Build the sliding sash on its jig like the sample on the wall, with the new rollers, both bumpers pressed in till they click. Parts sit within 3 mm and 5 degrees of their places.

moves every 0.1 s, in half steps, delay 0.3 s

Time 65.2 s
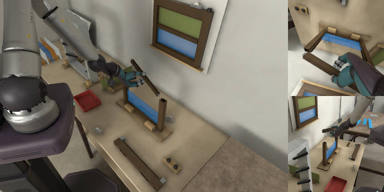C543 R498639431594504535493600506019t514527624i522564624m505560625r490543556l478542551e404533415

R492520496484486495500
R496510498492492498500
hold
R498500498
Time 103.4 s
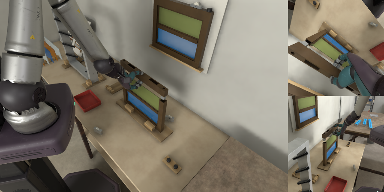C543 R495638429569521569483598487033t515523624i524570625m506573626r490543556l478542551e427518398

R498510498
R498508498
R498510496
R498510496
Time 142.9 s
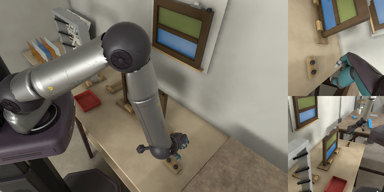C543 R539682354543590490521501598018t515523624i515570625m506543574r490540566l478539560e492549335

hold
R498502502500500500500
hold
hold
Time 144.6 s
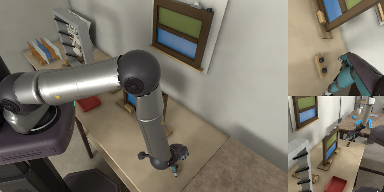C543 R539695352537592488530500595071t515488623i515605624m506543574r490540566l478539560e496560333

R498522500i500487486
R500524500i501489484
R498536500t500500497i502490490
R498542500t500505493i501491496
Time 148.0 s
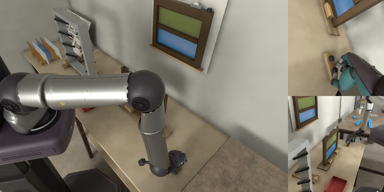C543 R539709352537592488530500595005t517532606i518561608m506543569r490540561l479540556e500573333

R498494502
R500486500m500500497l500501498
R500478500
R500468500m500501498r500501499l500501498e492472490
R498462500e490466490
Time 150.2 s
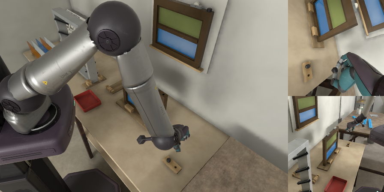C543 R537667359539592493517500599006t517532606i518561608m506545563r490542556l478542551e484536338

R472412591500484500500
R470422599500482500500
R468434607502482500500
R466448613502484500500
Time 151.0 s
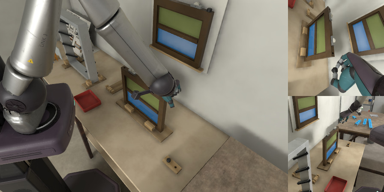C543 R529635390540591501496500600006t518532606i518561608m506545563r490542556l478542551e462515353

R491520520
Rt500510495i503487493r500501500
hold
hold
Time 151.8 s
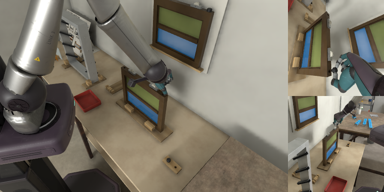C543 R524638407540591503493500600006t517532607i520561609m506545563r490543556l478542551e463516358

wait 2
R498506494506498496500t502512494i501485491e513506482
R500512492510500492500
R500514490510500492500t502513493
R500512494
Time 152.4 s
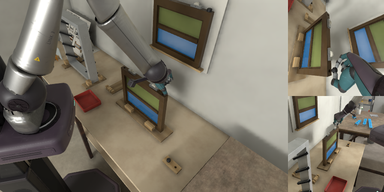C543 R524637407541591503493500600006t517532607i520561609m506545563r490543556l478542551e463516358

R498512496
R498512498
R498514498
R498518498
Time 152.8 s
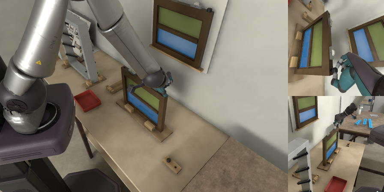C543 R524640406544590508492495600006t517532607i518560608m506545563r490543556l478542551e466518355

R498522498
R498526498
hold
R498508496
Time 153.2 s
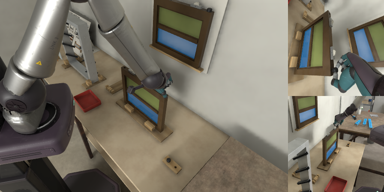C543 R524641406544589509492494600006t516532606i518561608m506545563r490543556l478542551e467519355

R498502496
R500494496
R500488498
R500486498
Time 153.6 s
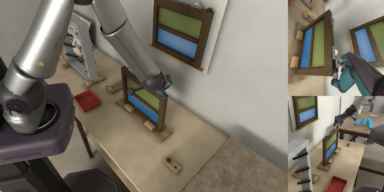C543 R524643406544589508492495600006t516532606i518561608m506545563r490543556l478542551e469520355

R498486498
hold
hold
hold
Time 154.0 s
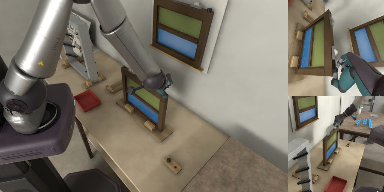C543 R524642406544590508492495600006t517532606i518561609m506545563r490543556l478542551e468519355

R498484498
R498470498
R498472496
R500482496
hold
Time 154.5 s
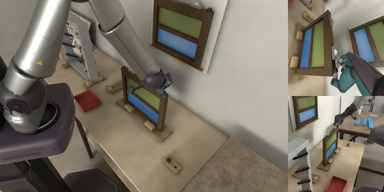C543 R524641406544590508492495600006t517532606i518561609m506545563r490543556l478542551e467518355

hold
hold
R500504492500500502500
R500510492498500504500
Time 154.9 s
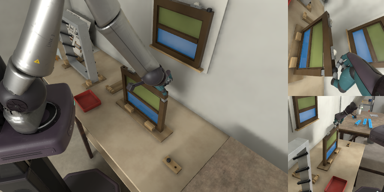C543 R524638406544590508492495600006t517532606i518561609m506545563r490543556l478542551e464517355

R502514492
R500512496
R500510496
R498510496
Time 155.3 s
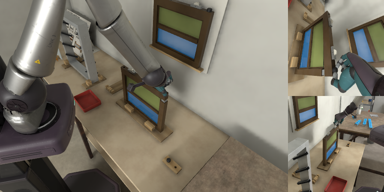C543 R524639406543590507492496600006t517532606i518561609m506545563r490543556l478542551e465517355

R498512496
R498514498
R498518498
R498518498
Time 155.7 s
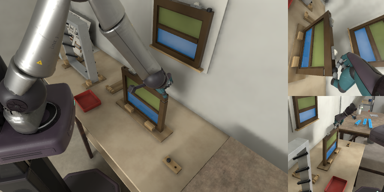C543 R524641405542590507492496600006t517532606i518561609m506545563r490543556l478542551e467518355

R498518496
Rt501511495
R500504494498500502500
R500496494t502512494
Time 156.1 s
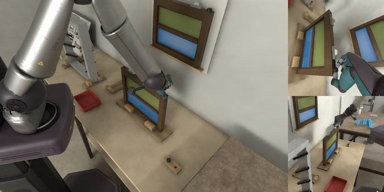C543 R524643406543590507492496600006t517532606i518561608m506545563r490543556l478542551e468520355

R500490496
R500486498
R498486498
hold
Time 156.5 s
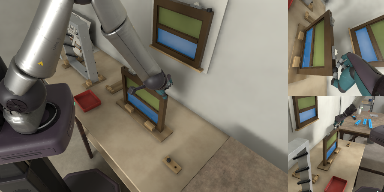C543 R524643405542591507492496600006t517532606i518561608m506545563r490543556l478542551e468520356

hold
hold
R496502498502500498500
R496506498
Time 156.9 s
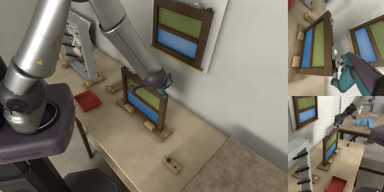C543 R524641405542591506492497600006t517532606i518561609m506545563r490543556l478542551e467519356

R494506498502502498500
hold
hold
R498498498
hold
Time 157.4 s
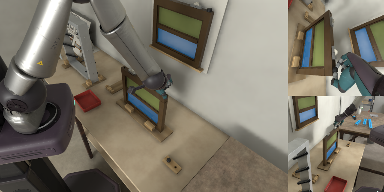C543 R524642405543590507492496600006t517532606i518561609m506545563r490543556l478542551e468519355

Rt501510495i502488494
Rt501503498i501496498
Rt500499500i500501500
Rt500496500i500503500
Rt499494500i499505500
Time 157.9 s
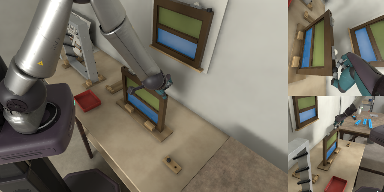C543 R524642405543590507493496600006t517532606i518561609m506545563r490543556l478542551e468519355

Rt499490500i499510499m500499505r500498504l500499504
R498500498t500495500i499507499m500498507r500499503l500499503
Rm500498508r500498507l501498505
Ri500499500m500500506l500500503
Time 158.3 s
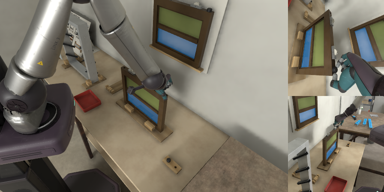C543 R524642405543590507493496600013t517527606i517566609m506545563r490543556l478542551e468519355

Ri500499500r500500504l500501503
Rm500501502r500500502l500500502
Rr500500502
Rm500500501
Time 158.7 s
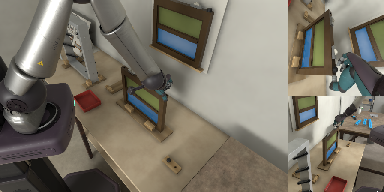C543 R524642405543590507493496600019t517523606i517571608m506543572r490540563l478540556e468519355

Rl501500501
R498496498
R498482500l500500501
R498470502l500499501
R498472502
hold
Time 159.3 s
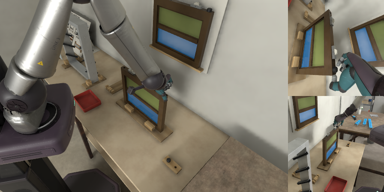C543 R524642405543590507493496600019t517523606i517571608m506544574r490540566l479540559e468519355

hold
Rt500505500i500495500
hold
Ri501495500
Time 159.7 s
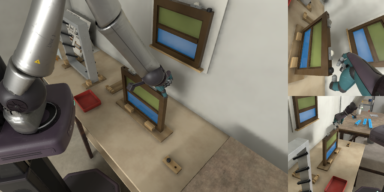C543 R524638406543590507493496600019t517523606i517571608m506544574r490540566l478539559e465517355

Ri501495500
Ri501495500
Rt500502500i500495500
Rt500503500i500495500
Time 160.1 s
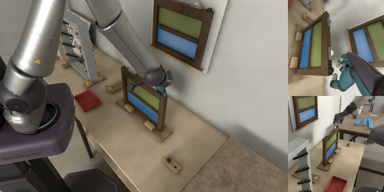C543 R524638406543590507493496600011t517528606i518565608m506544574r490540566l478539559e465517355

Rt500504500i500495500
Rt501504500i501495500
Rt501504500i501494500
Rt500503500i501495499
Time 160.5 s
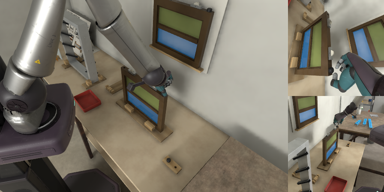C543 R524638406543590507493496600005t517531606i518559608m506544574r490540566l478539559e465517355

Rt500503500i500496499
Rt500503500
Rt500502498i500497498
Rt501507496i502492496m500500497r500500497l501500498
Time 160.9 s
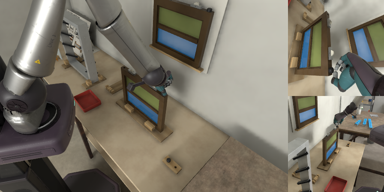C543 R524638406543590507493496600000t518535606i519552608m506544574r490540566l478539559e465517355

R498504500t501511493i502488492
R498510500t501513494i502489493m500500497r500500497l501500497
R498514498t501513493i502490493m500500497r500500497
R498514498m500500497r500500497l501500498
R498512498t502513493m500500497r500500497l500501498
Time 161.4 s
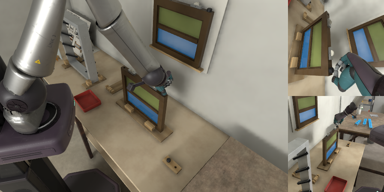C543 R524639406543590507493496600000t518538605i520548606m507544571r490540563l479539558e465517355

R498514498m500500497r500500497l500500498e514510493
Rm500500497l500500498e514510493
Rm500500497r500501498l500501498
R498506498m500500497r500501498
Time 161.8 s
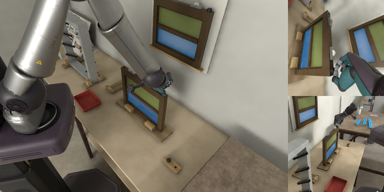C543 R524640406543590507493495600000t518539605i520549606m507544567r490540560l479540555e466518355

R498498498m500501498l500501498
R498490498r500501499l500501499
R498484498l500501499
Rr499501499
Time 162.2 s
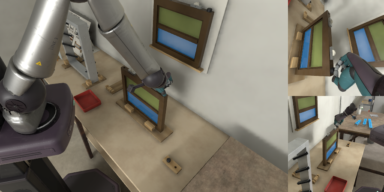C543 R524640406543590507493495600000t518539605i520549606m507544564r490541557l479541552e467518354

Rr499501499
R498496498r500501499
hold
Rr500501500
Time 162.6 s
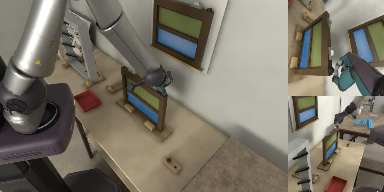C543 R524639406543590507493496600000t518539606i520549607m507545563r490542556l478542551e465517354

hold
R498500498t501506497i501497496m500500502r500499502l500499501
R498504498t500495501i499511500m500499507r500498506l500499503
R498514498t499486501i498520501m500500508l501497506
R498522498t499485502i497519502m500500506r500499507l501498507
R498520498t499489502m500500505
R498514498t500495500r500499503
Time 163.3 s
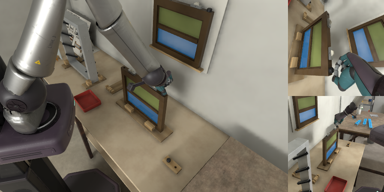C543 R524639406543590507493496600000t518540605i520552606m507544566r490541558l478541552e465517354

hold
Ri499500500r500500501
hold
Rt500505500i500495500
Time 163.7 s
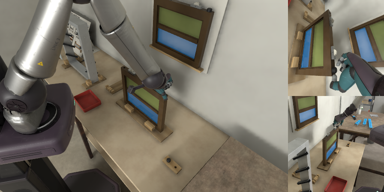C543 R524642406543590507493496600018t517524608i517571608m507544574r490540565l479539559e468519354

hold
Ri500495500
Ri500495500
Rt500501500i500495500
Rt501502500i501495500
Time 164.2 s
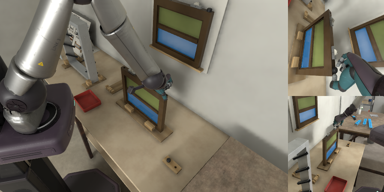C543 R524642406543590507493496600013t517527607i517567608m507544574r490540566l479539559e468519354

Rt501503500i501495500
Rt500504500i500500499
R498500498t500502498i501496498m500500499r500500499
Rt500506496i501492495m500500497r500500497l500501498
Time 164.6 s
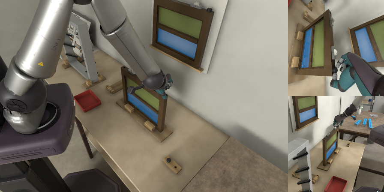C543 R524642406543590507493496600008t517529607i518562608m507544574r490540566l479539559e468519354

Rt501509495i502488494l501500497
Ri502490495m500500497r500500497l501501497
Rt501510496i502489495m500500497r500500497l501501498
Rm500500497r500500497l500500498
Rt501510495i502488494m500500497r500500497l500500498
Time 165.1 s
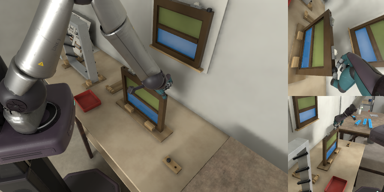C543 R524643406543590507493496600006t518531606i518560607m507544571r490540563l479539557e468519354

hold
Rm500500497r500501497l500501498
R498498498
R498496498m500500497l500501498
R498492500r499501498
R498490500
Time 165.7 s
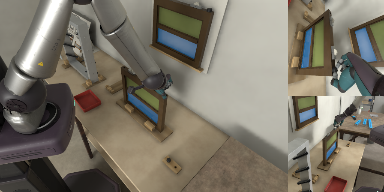C543 R524643406543590507493496600005t518532606i518560608m507544566r490541558l479540553e468519354

Rm500501499r500501499l500501499
R498494498
hold
hold
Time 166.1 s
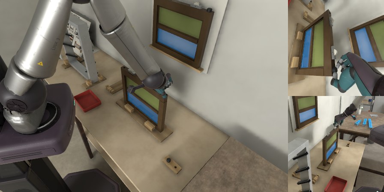C543 R524642406543590507493496600005t518532607i518560608m507544564r490542556l478541551e468519354

hold
R498502498
R498506498t501508496i502491495r500501500
Rt500503499i500497499
Rt500499500i500501500r500499500
Rt500497500i500503500r500499500
